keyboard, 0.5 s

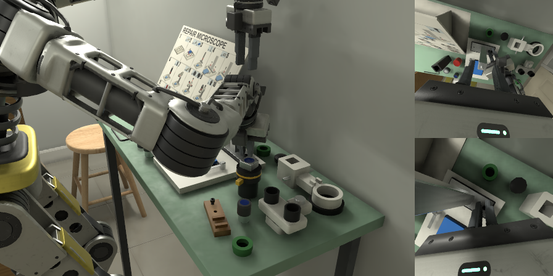R 91 441 817, 15 90 42, 94 0 -34, 9. L 87 234 864, 0 100 0, 48 0 -88, 40. Base. Camera 484, 0 44 90, 100 1 0

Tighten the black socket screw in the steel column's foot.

R> e17 x8
